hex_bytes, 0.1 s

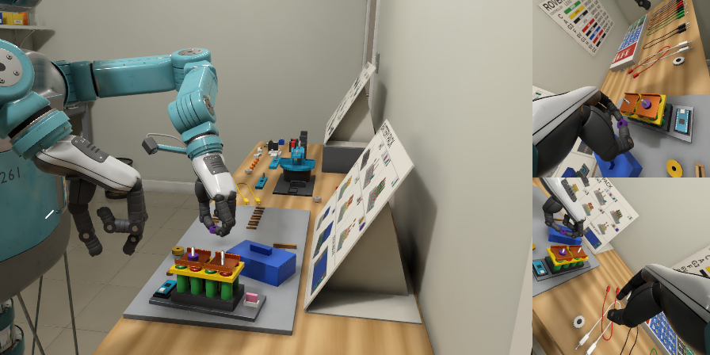R -180 244 528, 0 100 0, 100 0 9, 12, tips 15 28 125, 15 66 125, 6 44 74. L -80 331 768, 0 100 1, -60 -1 80, 5, tips 18 -32 106, 18 -60 108, 6 -44 64. Camera 442, 1 28 96, 100 -2 0

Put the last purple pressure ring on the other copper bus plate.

800800800800800800DFC80080080080080080080080080086072E7F87FB802740FFF800800800800800800800800800
